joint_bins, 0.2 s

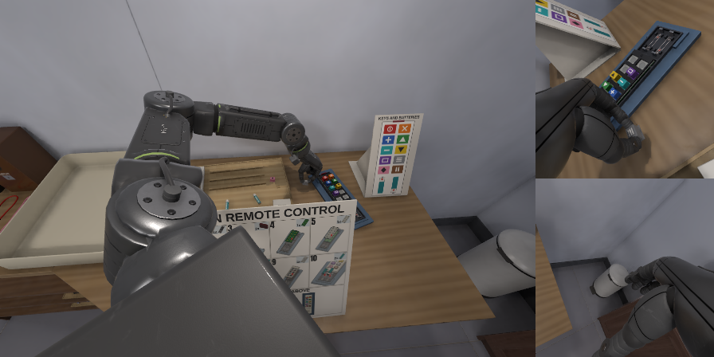R joints 123 49 -98 114 83 -81 66, 505 -160 380, 0 0 -100, 100 0 0, 81, tips 13 -10 103, 18 89 104, 3 89 105, -11 90 102, -24 88 86. L joints 60 74 -80 99 88 -47 -7, 474 345 64, -20 0 -98, -85 49 17, 5, tips 13 -26 104, 14 -50 105, 5 -38 53, -8 -35 47, -18 -35 43. Torso joints 692. Base. Head 53 49. Camera 100 63 599, 39 52 -76, 80 -61 0

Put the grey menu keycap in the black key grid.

128 128 128 128 128 128 128 255 128 128 128 128 128 128 128 128 128 128 128 128 128 128 128 141 95 123 103 120 111 161 0 128 128 128 128 128 128 128 128 128 127 127 128 128 128 128 129 128 128 128 128 128
